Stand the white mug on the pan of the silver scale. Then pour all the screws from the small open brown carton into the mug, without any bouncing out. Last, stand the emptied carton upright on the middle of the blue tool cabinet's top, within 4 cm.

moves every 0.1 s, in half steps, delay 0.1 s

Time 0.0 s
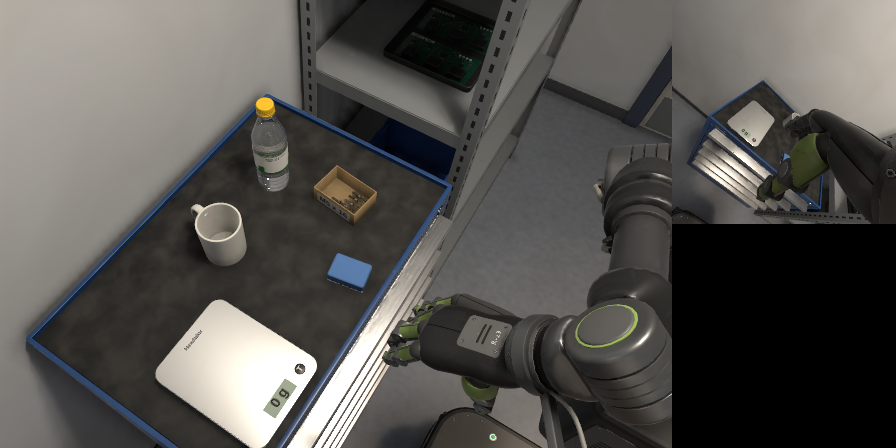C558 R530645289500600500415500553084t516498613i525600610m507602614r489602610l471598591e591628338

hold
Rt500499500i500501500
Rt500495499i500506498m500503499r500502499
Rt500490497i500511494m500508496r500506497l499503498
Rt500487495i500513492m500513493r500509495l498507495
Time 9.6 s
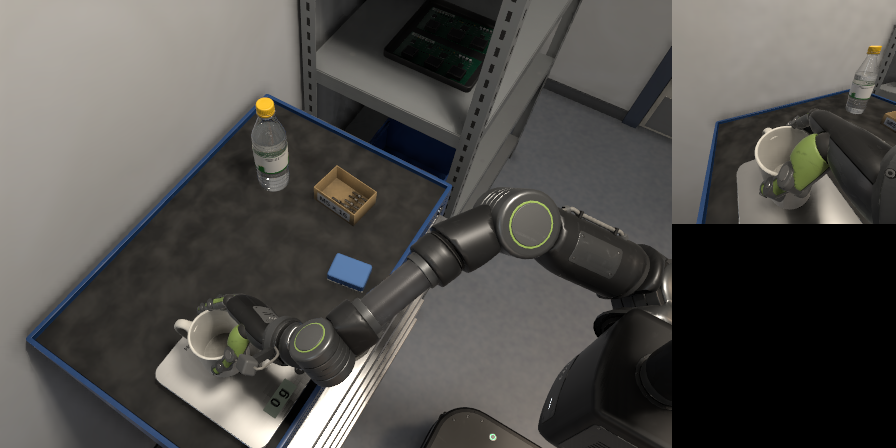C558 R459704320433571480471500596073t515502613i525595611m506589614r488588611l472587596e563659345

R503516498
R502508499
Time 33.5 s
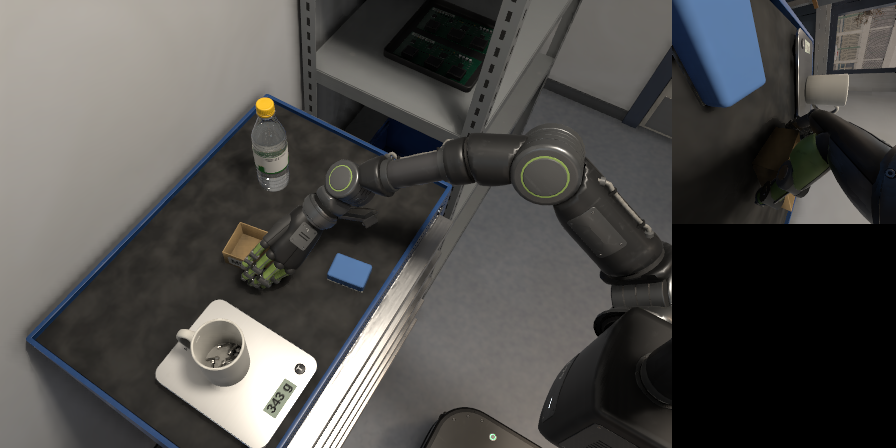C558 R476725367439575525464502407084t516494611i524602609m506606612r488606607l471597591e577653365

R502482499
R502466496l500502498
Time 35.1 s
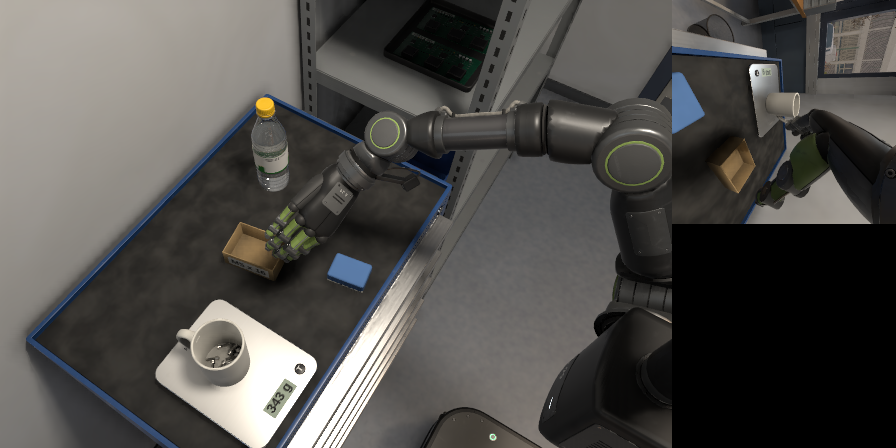C558 R490693363439575525464502407084t516494611i525602609m506606612r488606607l470601589e594632356

hold
Rl500502499
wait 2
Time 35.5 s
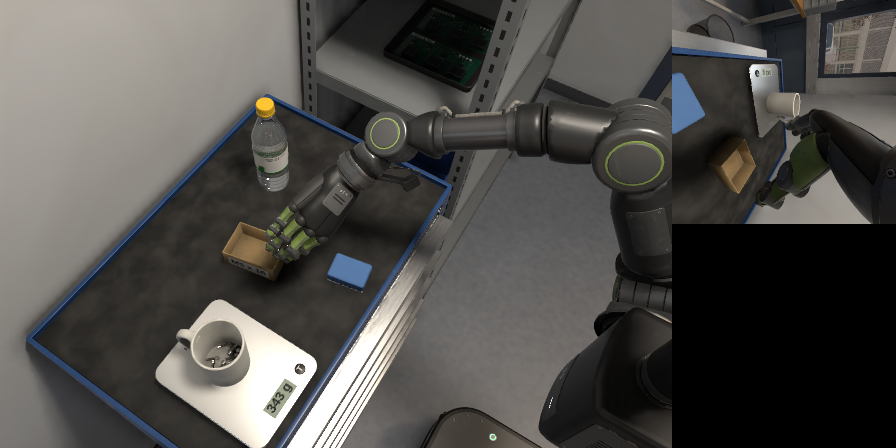C558 R490693363439575525464502407084t516494611i525602609m506606612r488606607l470600589e594632356

Rl500501499
Rl500501499
hold
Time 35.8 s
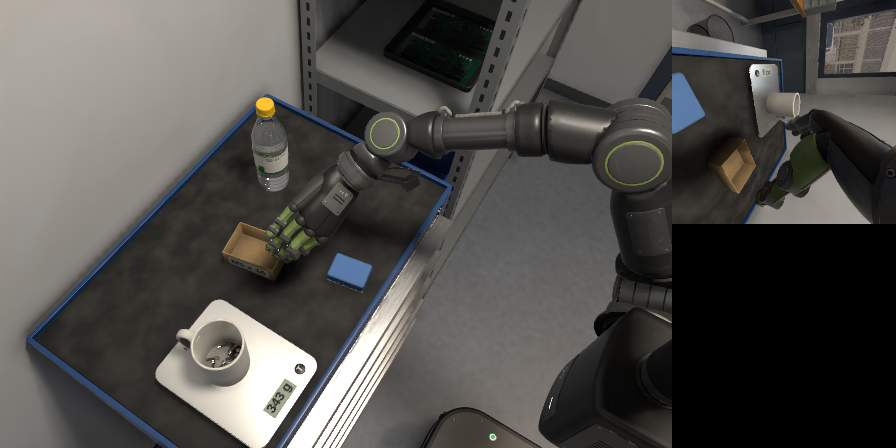C558 R490693363439575525464502407084t516494611i525602609m506606612r488606607l470601589e594632356

hold
Ri500503498l500502499
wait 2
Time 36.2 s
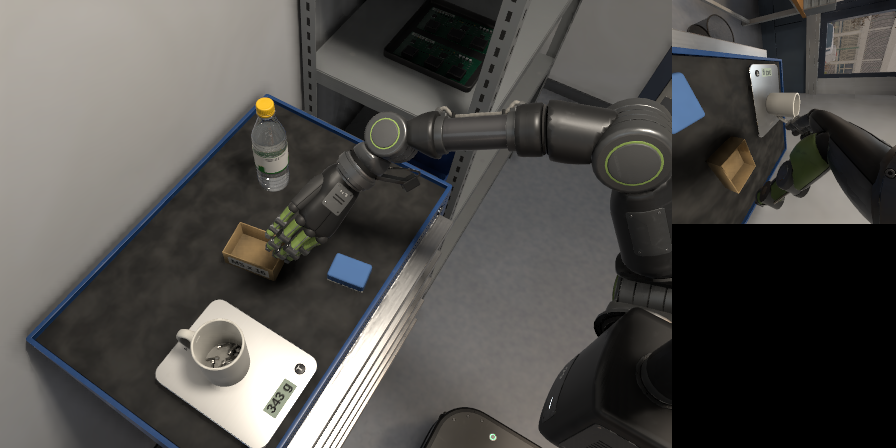C558 R490693363439575525464502407084t516494611i525602609m506606612r488606607l470600589e594632356

Rl500501499
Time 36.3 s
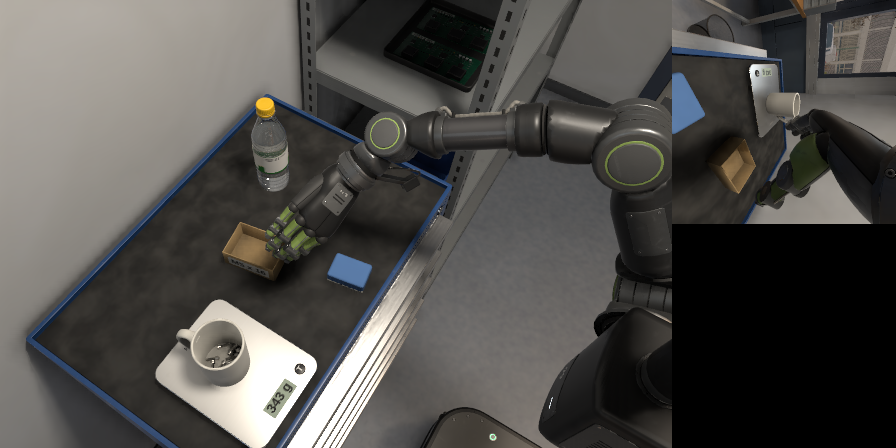C558 R490693363439575525464502407084t516494611i525602609m506606612r488606607l470601589e594632356

Rl500501499
done
